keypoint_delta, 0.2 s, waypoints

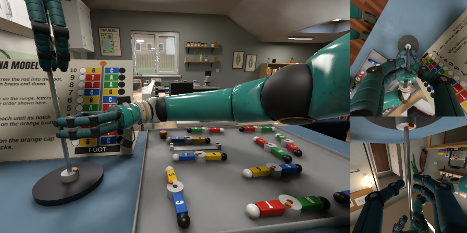R -209 92 279, -75 -1 -66, 66 0 -75, 16, tips 0 -17 145, 12 17 147, -12 16 147. L -210 -23 279, -1 100 0, -69 -1 72, 15, tips 0 16 145, 12 -16 147, -12 -15 146. Base. Head -24 15. Camera 217, 0 26 97, 100 0 0

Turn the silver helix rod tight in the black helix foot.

R500500500497501503503501496t500500500i500500500m500501500 L497500502487500487513500511t500500500i500500500m500500500 B500500500
